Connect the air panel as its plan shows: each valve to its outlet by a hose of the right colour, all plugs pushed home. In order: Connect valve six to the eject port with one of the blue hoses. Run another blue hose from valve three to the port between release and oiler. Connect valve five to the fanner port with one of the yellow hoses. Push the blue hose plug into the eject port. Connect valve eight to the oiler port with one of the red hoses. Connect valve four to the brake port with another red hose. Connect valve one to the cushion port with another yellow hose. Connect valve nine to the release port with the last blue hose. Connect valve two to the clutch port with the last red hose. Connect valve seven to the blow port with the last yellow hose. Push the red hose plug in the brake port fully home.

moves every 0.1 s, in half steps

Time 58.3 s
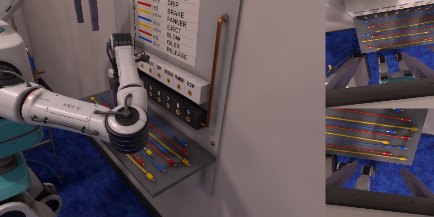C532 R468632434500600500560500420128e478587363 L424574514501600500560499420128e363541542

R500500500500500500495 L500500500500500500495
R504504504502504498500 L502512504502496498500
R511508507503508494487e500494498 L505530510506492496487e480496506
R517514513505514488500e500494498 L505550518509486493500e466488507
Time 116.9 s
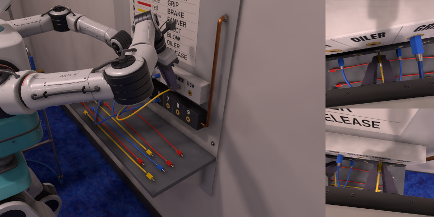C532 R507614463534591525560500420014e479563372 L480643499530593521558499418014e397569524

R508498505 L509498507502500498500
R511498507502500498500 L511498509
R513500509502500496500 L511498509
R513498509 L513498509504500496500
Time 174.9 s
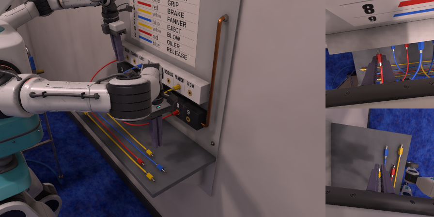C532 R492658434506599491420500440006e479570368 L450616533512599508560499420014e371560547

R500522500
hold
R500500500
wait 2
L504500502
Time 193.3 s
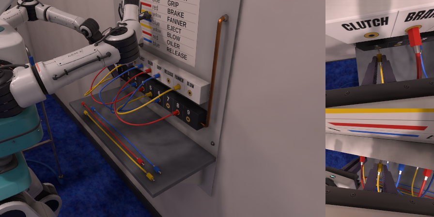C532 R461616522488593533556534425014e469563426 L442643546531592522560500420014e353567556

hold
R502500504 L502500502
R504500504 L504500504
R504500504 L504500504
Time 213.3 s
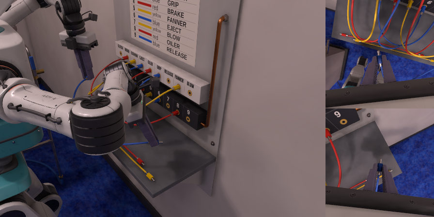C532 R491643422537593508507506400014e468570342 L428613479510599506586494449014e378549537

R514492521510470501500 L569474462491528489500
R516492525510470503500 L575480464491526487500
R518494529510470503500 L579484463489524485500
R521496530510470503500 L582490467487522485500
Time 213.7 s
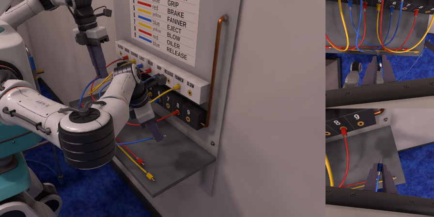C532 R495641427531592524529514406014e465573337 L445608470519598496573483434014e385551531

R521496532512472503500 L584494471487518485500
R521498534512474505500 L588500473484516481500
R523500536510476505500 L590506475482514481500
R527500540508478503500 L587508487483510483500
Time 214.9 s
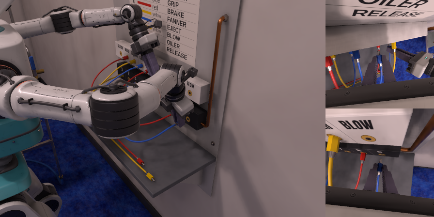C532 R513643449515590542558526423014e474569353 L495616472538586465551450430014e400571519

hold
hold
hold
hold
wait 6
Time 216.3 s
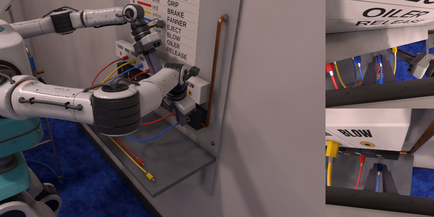C532 R515642450515589542558526423014e475569354 L496616473538586466551450430014e401571518

R504500504 L506498505
hold
R502500502 L502500502
R504500504 L504500502
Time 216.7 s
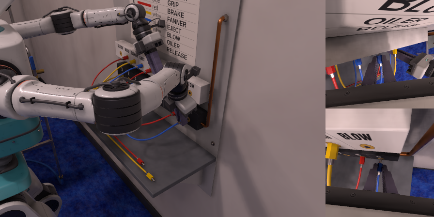C532 R515642451515589542558526423014e475569355 L497616474538586466551450430014e401571517

R506500503 L506500503
R504500504 L506500503
R504500502 L504500502
hold
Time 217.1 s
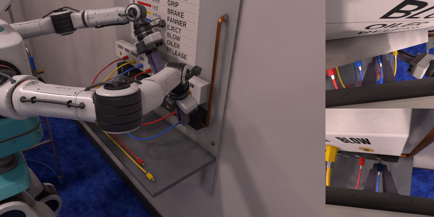C532 R516642451515590542558526423014e476569356 L498616475538586466551450430014e402571515

R502500502
hold
L504500502
R504500504 L506500503
R509500507 L508500505
R511500509502500498500 L513500507502498498500
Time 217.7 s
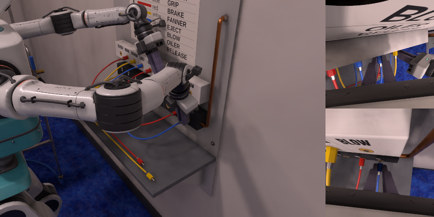C532 R517642452515590542558526423014e476569357 L498616475537586466551450430014e402571515

R511500509 L515500509502498496500
R513500509 L515500509
R515500511 L517500511
R517500513504502496500 L519500512502498496500
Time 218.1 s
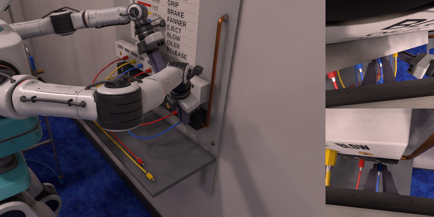C532 R517642452515590541558526423014e476569358 L499616476537586466551450430014e403571513

R519500514 L521500514
R519500514 L521500514
R519500514504500496500 L521500514502496494500
R521500514
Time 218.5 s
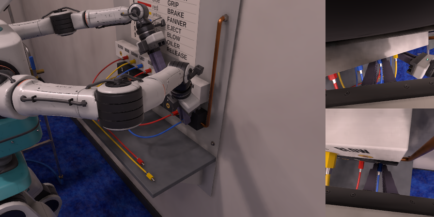C532 R518642453515590542559526423014e477569359 L500616476538586467551451430014e403570512

hold
hold
R515500511 L517500511502498494500
R511500507504502496500 L513500507502498496500
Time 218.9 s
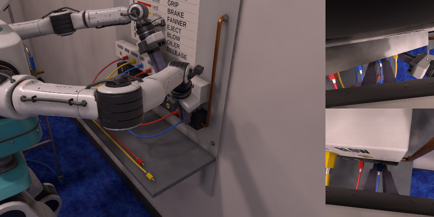C532 R518642453515590542559526423014e477569359 L500616476538586467551450430014e403570512

R506500503502502498500 L506498503500500496500
R502500500502500500500 L502498500
R496500496 L498498496500500498500
R491500493500500500500 L493498493500500500500
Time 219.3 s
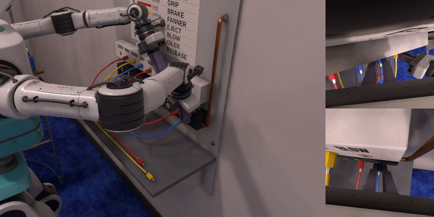C532 R518642453516589542559526423014e476570357 L500616476539586466551450430014e402571514

L491498493
R491500493498500502500 L491498493
L491498493498502502500
hold
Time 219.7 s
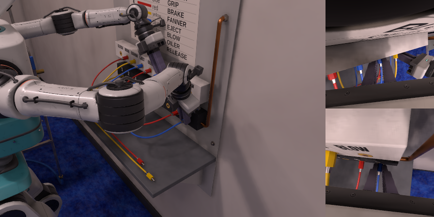C532 R518642453516589543559526423014e476570357 L500616476539586467551450430014e402571515

hold
R494500495498500502514 L493498493498502502514
R496500496498500502512 L496498494498502502512
hold
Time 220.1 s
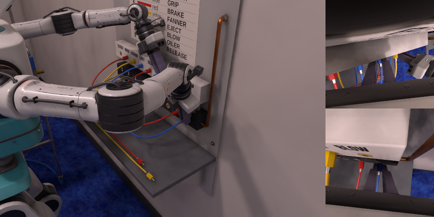C532 R518642453516589543558526423014e476570357 L500616476539586466551450430014e402571514

R496496494 L496496496
R495480490 L488480501
R491464483 L481462512
R486458477e486484475 L467450517502498502500
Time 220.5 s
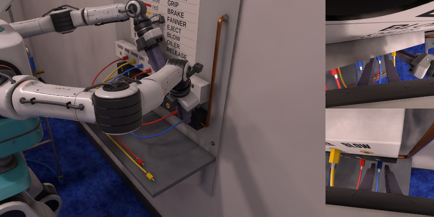C532 R517638450515589542558526423026e475569355 L498612477538586466551450430026e401568516

R486460473498502500500 L455446514506496502500
R486468473496508500500 L443452511514490505500
R486480477492516503503 L433462510521484510500e470442525
R488488479490524503500 L427480512523480512500
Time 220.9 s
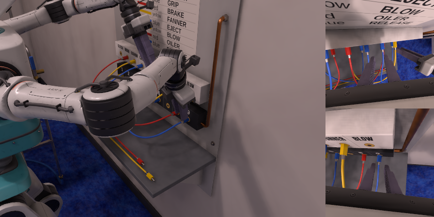C532 R513631445517591538553524419026e472566350 L485601480537590478558459430026e394559524

R490490481488530501500 L425494518521478512500
R488494479486534503497 L424500528519478512500
R488496479486534503500 L423502536517478515500
R486498479488530503500 L419506541517478515500
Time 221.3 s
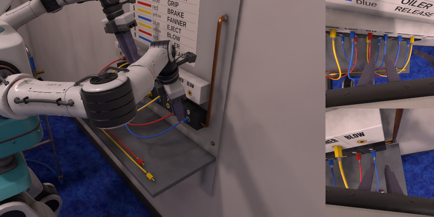C532 R511630440524594525531517406029e473562352 L468600486532595498572475436026e387551529

R484500479490528505494 L419508545517478513500
R484502479490528505500 L420506547515476513500
R482504481492526505500 L422506547513476513500
R482504479492526505500 L429508544509476511500
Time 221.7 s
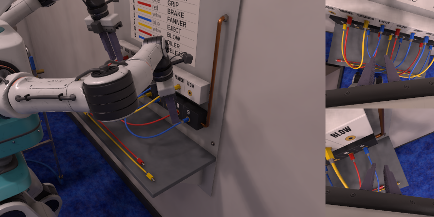C532 R507630436524596513509511401023e473561354 L451602496523596515584488448026e380547535

R482504477493528507500 L433508540507476509500
R480506480493528507500 L437510537507476507500
R478506480493528507503 L439514537505474508500
R480506482493528507500 L441516535504472506500e467494519
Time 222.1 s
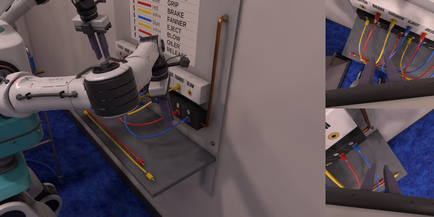C532 R503631431522598503487505401023e474560356 L437604505514596523593495465026e372546540

R480508482495528506500 L443518535504472504500e465496517
R478510480497528506500e498496502 L443520533502470504500e467502519
R478508482497526506497 L444524533502470504500
R481508486498526504500 L446526533504470504500
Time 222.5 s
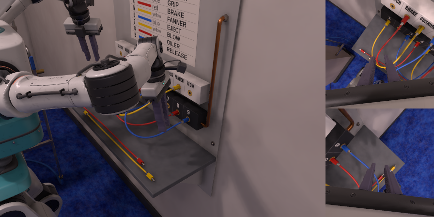C532 R498633427517598495466501406026e474559357 L424609513506596528599497487026e364546545

R481512486500528504494 L450528530502470504500
R479512486500528506500 L456528528502470502500
R477514488502528506504 L458528526504470502500
R475516492502530504500 L462528521504470502500
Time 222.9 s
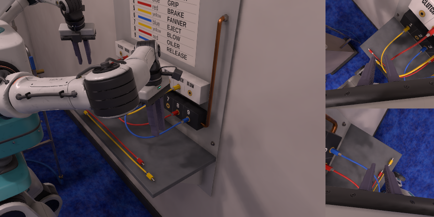C532 R493635424512599493446501416020e473560355 L414615519498595531599499510026e359549548

R475518492502530504500 L465528519502470502500
R477522494502528504500 L466532521502470504500
R480528496502526502500 L466536521504468504500
R482538499502526502500 L467538517504468502500e491510507
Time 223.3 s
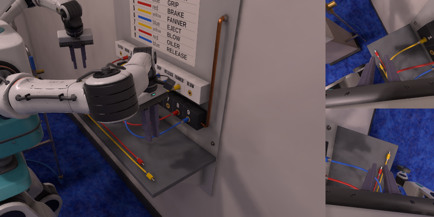C532 R488640423508599492429501430020e473562354 L406622524489594532594500534026e356552551

R486550501500524502500 L471540516504468502500e491510507
R490562503500516500500e509510515 L475544514504470502500
R494570502e509512515 L481550510502474502500
R498558502500502500500 L488556505502480500500
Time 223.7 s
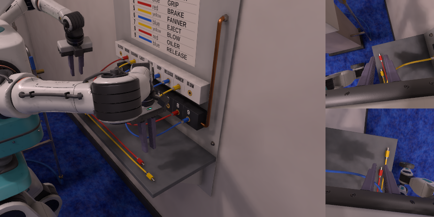C532 R485654423507599491421500439020e475565357 L401632527480593531584500554026e355555552

R500540502 L494562502502484500500
R500520502 L498572500500486500500
L500578498500488500500
L500568498500494498500
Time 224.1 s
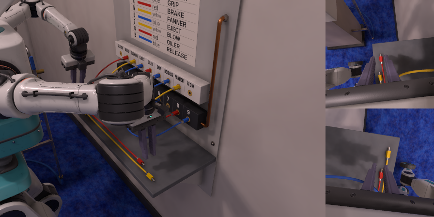C532 R486659423507599491420500440020e476567359 L400648527477593529577500564026e359564553

L500548498500498498500
L500524500
L502508500
hold
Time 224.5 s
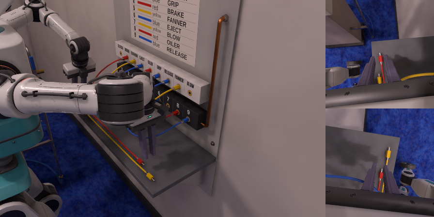C532 R486659423507599491420500439020e476567359 L400655527477593529576499564026e360567553

hold
R500514500
R500530500e504526500 L500502500
R500536500 L500512500
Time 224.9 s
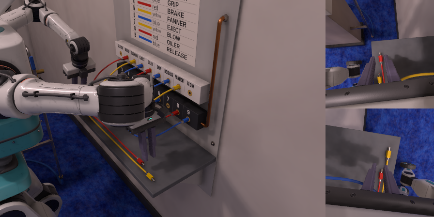C532 R485662424507599491420500439020e477569359 L400655527477593529577499564026e360567553

R500536500 L500524500
R500534500 L500528502
R500532500 L500528502
R500526500 L500528500
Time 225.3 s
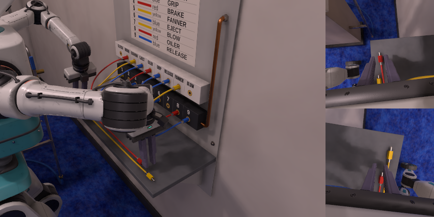C532 R485670424507599491420500439020e478573361 L400661527477593529577499564026e361570553

R498518500 L502530500
R496508500 L500530500
R494502498 L500528500
R492500499 L500528500
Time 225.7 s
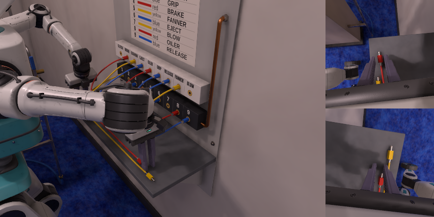C532 R485673423507599491420500439020e478574361 L400667527477593529576499564026e363574553

R490500499 L500528500e508508497
R490498499 L502522500
R490500499 L502514500
hold
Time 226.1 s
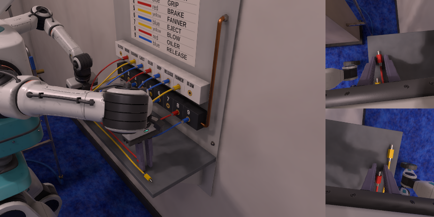C532 R482673423507599491420500440020e478573361 L400672527477593529577499564026e364576553

hold
hold
R491498511
R482498522
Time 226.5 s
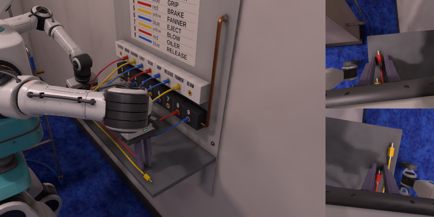C532 R481672425507599492420500440020e478573362 L400673527477593529577499564026e364576553

R478500528
R480500526
R484500519
R489500513
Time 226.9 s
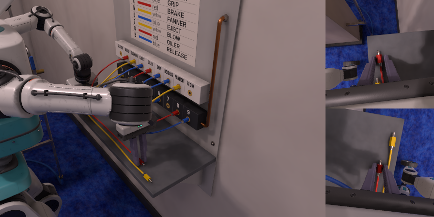C532 R477672430507599491420500439020e480574368 L400673527477593529577499564026e364576553

R495500506
hold
hold
R500500500502500500480 L500500500500500500474
hold
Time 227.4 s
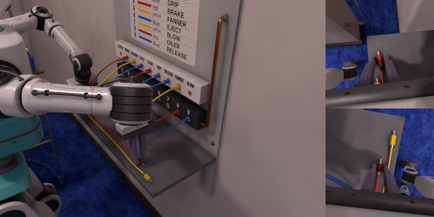C532 R477672430507599492420500439020e480574368 L400673527477593529577499564026e364576553

hold
hold
hold
hold
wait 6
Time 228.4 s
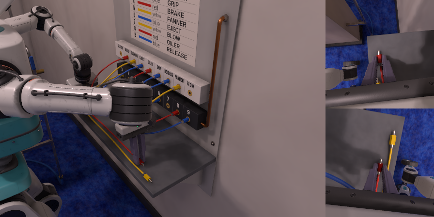C532 R477672430507599492420501439014e480574368 L400673527477593529577499564014e364576553

R500494502506500505500 L500496498498500500500
R500486502513500509500 L502486498
R498470498513500509500 L504466496
R494454495509498507500 L503446494500500498500
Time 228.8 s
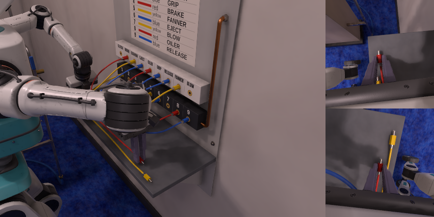C532 R477669430502600499420501440014e478573361 L401669527477593528577500564014e363574553

R483440487502496504500 L505430494500502498500
R476436482498494500500e488474473 L505426494500506500500
R474446480496488496500 L505436494500512502500
R474458480494480495500 L506452496500518502500
